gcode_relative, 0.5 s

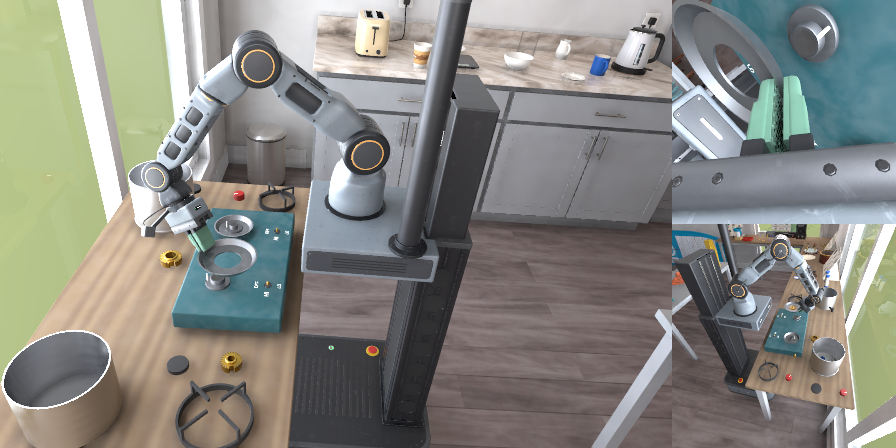R 411 153 161, -52 27 -81, 72 -38 -59, 5. Base. Camera 128 1081 892, -2 -82 -57, -100 -3 8

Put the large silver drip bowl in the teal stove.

G91 G1 X28.4 Y-12.2 Z-43.9 A0.0 B0.0 C0.0 S0.0
